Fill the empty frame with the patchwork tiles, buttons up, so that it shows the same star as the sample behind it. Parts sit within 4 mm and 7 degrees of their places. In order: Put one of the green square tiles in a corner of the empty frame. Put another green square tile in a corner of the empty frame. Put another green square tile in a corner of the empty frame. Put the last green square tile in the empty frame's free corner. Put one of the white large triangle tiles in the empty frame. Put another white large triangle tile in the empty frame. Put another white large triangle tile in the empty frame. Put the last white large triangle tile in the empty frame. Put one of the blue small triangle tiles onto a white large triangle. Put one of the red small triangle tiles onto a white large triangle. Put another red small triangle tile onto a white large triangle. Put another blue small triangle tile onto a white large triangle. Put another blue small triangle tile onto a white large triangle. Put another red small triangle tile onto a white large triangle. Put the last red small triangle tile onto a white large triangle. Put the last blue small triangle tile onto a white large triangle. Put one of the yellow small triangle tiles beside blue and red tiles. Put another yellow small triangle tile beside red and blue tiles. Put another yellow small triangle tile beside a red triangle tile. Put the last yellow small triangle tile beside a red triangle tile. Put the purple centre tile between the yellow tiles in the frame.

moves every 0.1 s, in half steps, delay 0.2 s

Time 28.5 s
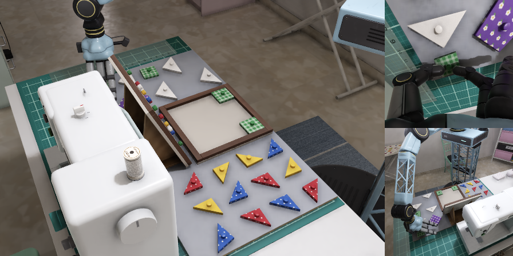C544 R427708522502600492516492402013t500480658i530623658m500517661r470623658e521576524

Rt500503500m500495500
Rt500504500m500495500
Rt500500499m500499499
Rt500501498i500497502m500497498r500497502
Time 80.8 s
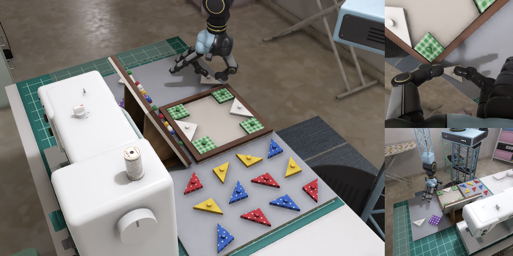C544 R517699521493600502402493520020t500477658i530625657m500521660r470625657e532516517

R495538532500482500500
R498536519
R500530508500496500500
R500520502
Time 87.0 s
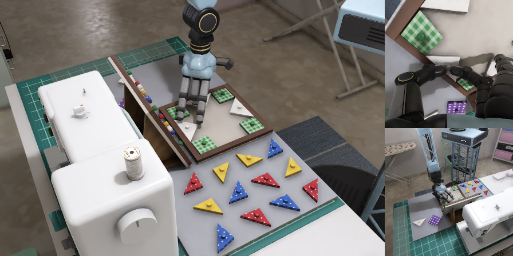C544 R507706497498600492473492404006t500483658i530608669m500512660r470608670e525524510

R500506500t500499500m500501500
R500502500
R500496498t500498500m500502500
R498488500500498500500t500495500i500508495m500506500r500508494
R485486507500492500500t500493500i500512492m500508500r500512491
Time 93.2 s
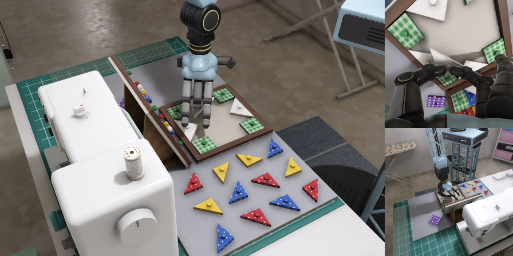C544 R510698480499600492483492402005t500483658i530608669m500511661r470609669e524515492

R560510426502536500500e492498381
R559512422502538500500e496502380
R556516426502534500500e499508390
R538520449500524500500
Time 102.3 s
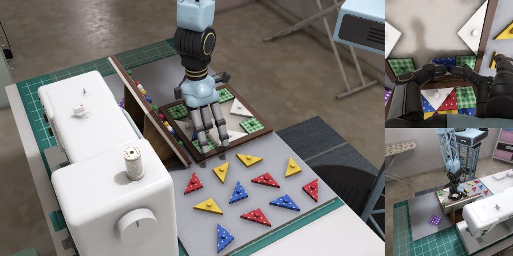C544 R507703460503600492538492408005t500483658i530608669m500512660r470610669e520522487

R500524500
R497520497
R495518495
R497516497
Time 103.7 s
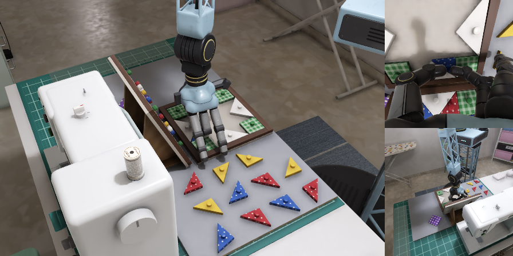C544 R507706460503600492538492408006t500483658i530608669m500512660r470611669e519525484

R514486487500494500500t500493500i500511492m500508500r500508494
R529490473500484500500t500495500i500513491r500506496
R546494457500476500500t500497500i500510492r500511491
R554496449500470500500i500507495r500509492
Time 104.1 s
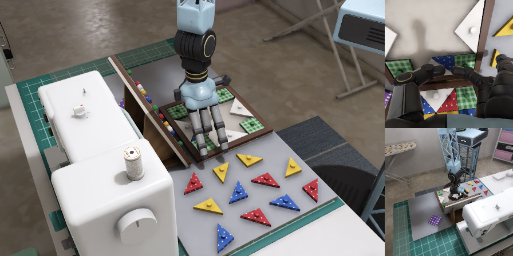C544 R508702458503600492540492409016t500478658i530615665m500518660r470613667e520521481

R560500446502468500500i500504497
R558504448502470500500i500503498r500505496
R554506447502472500500
R556508447500472498500e520496395
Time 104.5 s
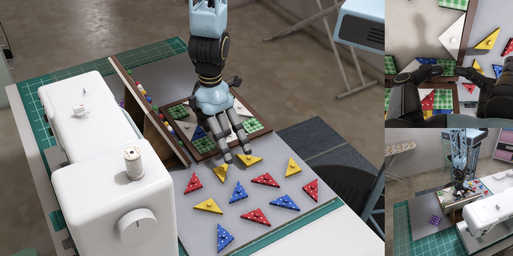C544 R519700448504600493558492419021t500476658i530624657m500521660r470622659e522517458

R561506440500468500500e525496400
R568508434500464500500
R576508426502458500500e540500383
R581510419502456500500e547502379
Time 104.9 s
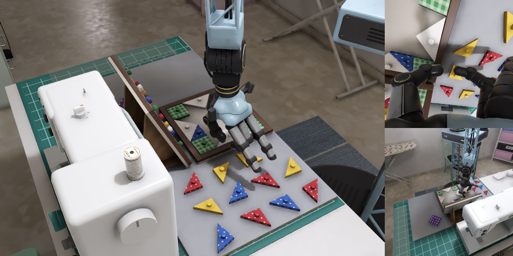C544 R529699437506600494573492432021t500476658i530624657m500521660r470624657e527516437

R573514431500462500500e546506394
R562520446500468500500e543512405
R546528459500476500500e532522423
R531534473500484500500e522528440
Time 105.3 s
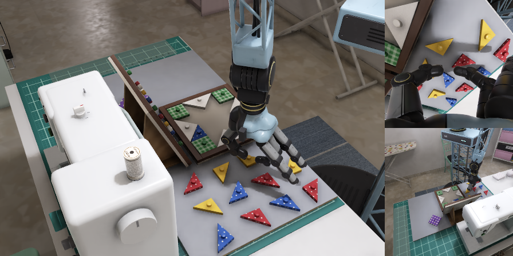C544 R545700423507600496589492455021t500476658i530624657m500521660r470624657e536517414

R517536486500492500500e511530459
R509532494e505526474
R503524497500498500500e501516485
Re501508494
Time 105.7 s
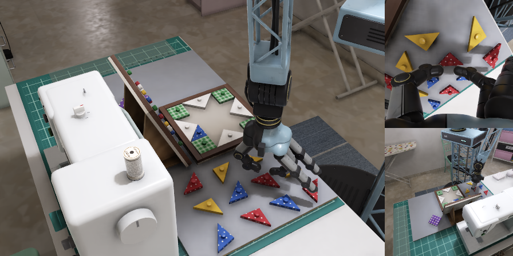C544 R550704418507600498593492464021t500476658i530624657m500521660r470624657e539522405

hold
hold
R505520503t500503500m500497500
R510528506t500505500m500495500
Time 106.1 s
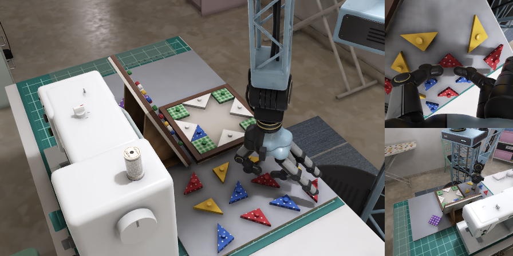C544 R551706417507600498593492465021t500476658i530624657m500521660r470624657e539523404

R509528504t500505500m500495500
R502520502t500504500m500495500
Rt500504500m500495500
Rm500495500
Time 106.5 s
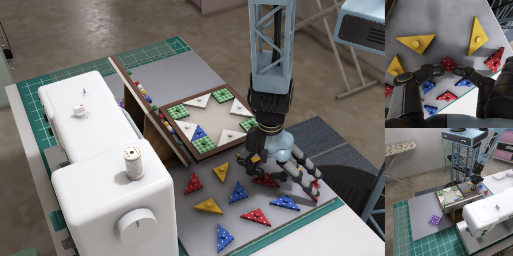C544 R552709418507600498593492465011t500481658i530624657m500516660r470624657e539527401

Rt500504500m500495500
R502510500t500500499m500499499
Rt500501498i500498502m500496497r500498502
Ri500495504r500495504
R500510500t500503499i500493506r500494505
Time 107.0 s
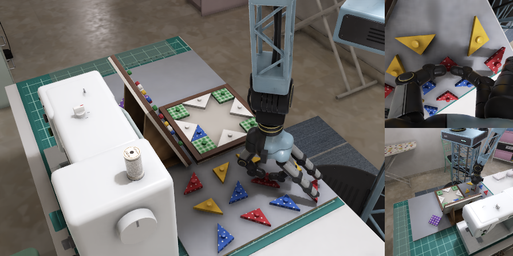C544 R552709418507600498593492465006t500483658i530624657m500512660r470624658e539527401

Ri500494505r500494505
R500508500i500493505m500497499r500493505
R502506502t500502499m500496499r500494505
R502506502
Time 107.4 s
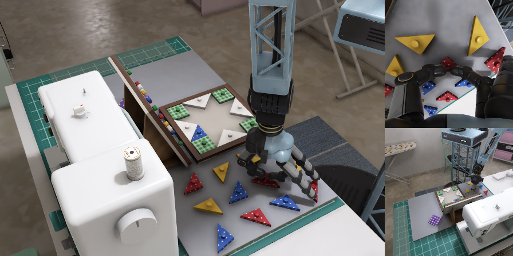C544 R552709418507600498593492465006t500483658i530617664m500512660r470617664e539527401

R502506500i500495503r500496502
R502504500i500495503r500501499
R502500500
R500496500r500497501
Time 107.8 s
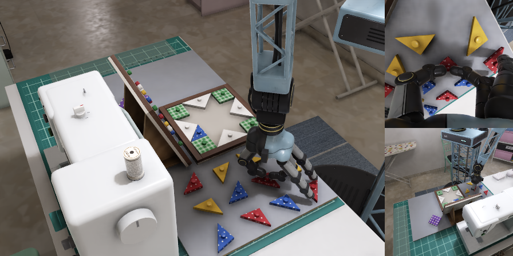C544 R552708418507600498593492465005t500483658i530610668m500512660r470611668e540526401

R492486508r500496502
R478474523
R460468543t500503499r500498501
R444476561
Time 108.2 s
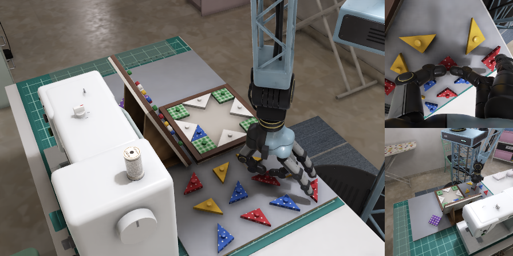C544 R551703419507600498593493465005t500483658i530609669m500512660r470609668e539521405

R435486569e452472617
R435496569e453482621
R439502569e457488622
R441506566e462494625
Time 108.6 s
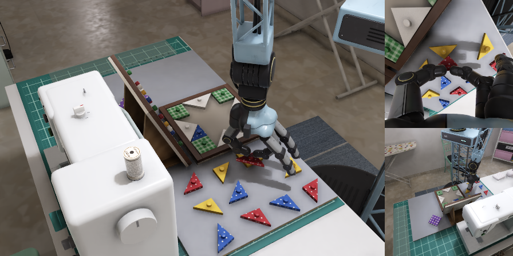C544 R539698432507600498593492465005t500483658i530608669m500512661r470608669e531515427

R442508564e466498626
R441510560e470502627
R443512559e476506626
R436512565e481508629
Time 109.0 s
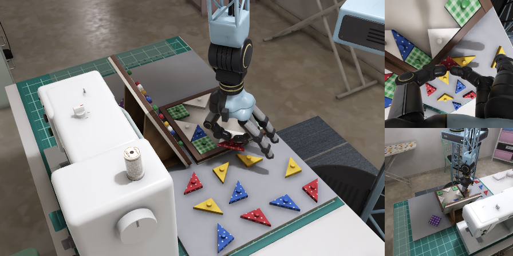C544 R528697445508600498593492465005t500483658i530608669m500512661r470608669e525514451

R432512572498502500500e488510625
R430512575e494512614
R425512578
R426512582
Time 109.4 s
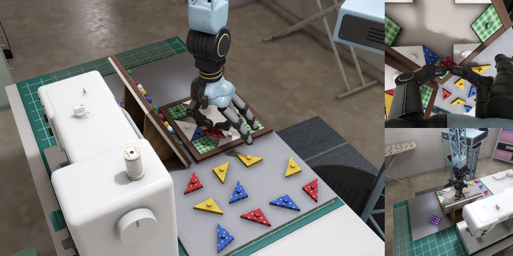C544 R515698458508600497593492465005t500483658i530608669m500512661r470608669e522516476

R434512574
R450514554
R466522534
R480530523
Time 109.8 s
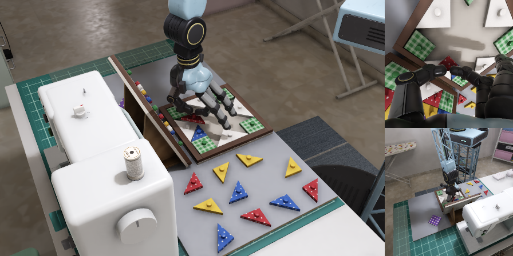C544 R501698473508600497593492465005t500483658i530608669m500512661r470608669e523520498

R489528515
R497522507
R498516502
R500512500
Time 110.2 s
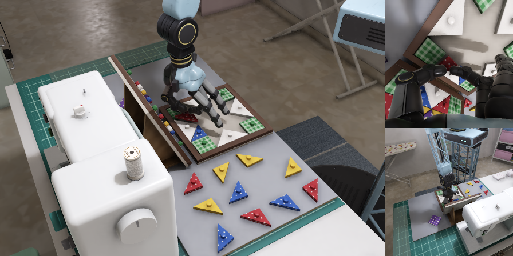C544 R499702476508600497593492465005t500483658i530608669m500512661r470608669e522524501

hold
hold
R500510502500492500500
R500512502500484500500
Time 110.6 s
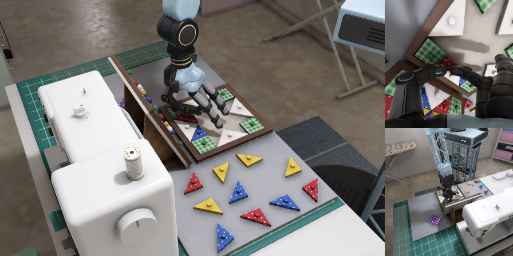C544 R499702476507600497593492465005t500483658i530608669m500512661r470608669e522524501

R501514504
R500516502500494500500
R500520502
R500524502
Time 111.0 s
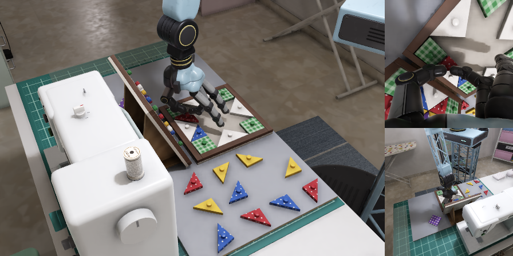C544 R499703477508600497596492472005t500483658i530608669m500512661r470608669e522525502

R498524500
R494522499
R494518499
R498516500
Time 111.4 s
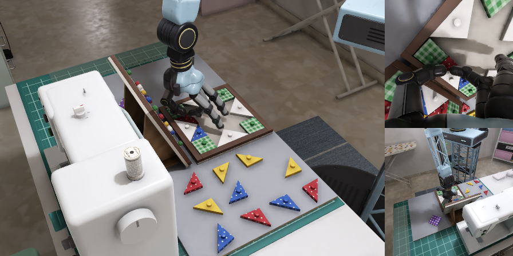C544 R498705477508600497596492472005t500483658i530608669m500512661r470608669e521528501

R500514500m500497499
hold
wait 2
R500510502t500502499
R498510502m500499501
